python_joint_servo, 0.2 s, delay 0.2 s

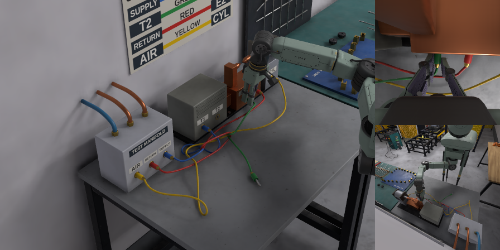R joints 63 95 -80 89 -90 90 -154, 799 -170 864, 20 0 -98, 2 -100 0, 15. Torso joints 578. Base. Camera -209 1254 2048, 55 -59 -60, -75 -66 -4
arm.servo_j([1.093, 1.665, -1.392, 1.554, -1.567, 1.576, -2.695])
arm.gripper.move(0.015)
torso.move(0.578)
base.move(0.000, 0.000, 0.000)

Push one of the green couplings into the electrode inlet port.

arm.servo_j([1.098, 1.662, -1.392, 1.559, -1.578, 1.566, -2.687])
arm.gripper.move(0.030)
